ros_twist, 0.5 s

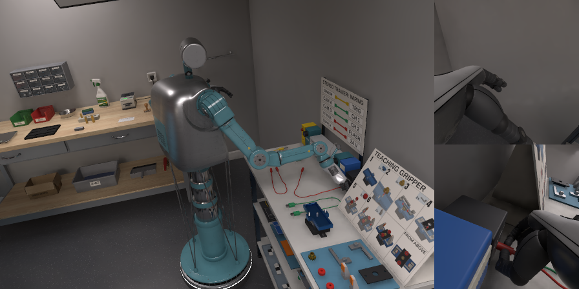R 489 -565 30, 45 -3 -89, -34 -93 -15, 0, tips 18 35 106, 19 56 108, 6 45 62. L 398 362 263, 39 -60 -70, -84 -54 0, 96, tips 15 12 123, 21 -106 124, 4 -106 125. Base. Camera -475 -1414 933, 35 82 -45, 88 -45 -13

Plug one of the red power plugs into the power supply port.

right_twist: {linear: {x: 0.001, y: 0.000, z: 0.000}, angular: {x: 0.00, y: 0.00, z: 0.00}}
right_gripper: {position: 0.011}
right_thumb: {thumb_x: -0.003, thumb_y: -0.032, thumb_z: 0.008}
right_index: {index_x: -0.006, index_y: 0.034, index_z: 0.007}
right_middle: {middle_x: 0.000, middle_y: -0.002, middle_z: 0.009}
left_twist: {linear: {x: 0.000, y: 0.000, z: 0.000}, angular: {x: 0.00, y: 0.00, z: 0.00}}
left_gripper: {position: 0.096}
left_thumb: {thumb_x: 0.000, thumb_y: 0.000, thumb_z: 0.000}
left_index: {index_x: 0.000, index_y: 0.000, index_z: 0.000}
left_middle: {middle_x: 0.000, middle_y: 0.000, middle_z: 0.000}
cmd_vel: {linear: {x: 0.000, y: 0.000}, angular: {z: 0.000}}
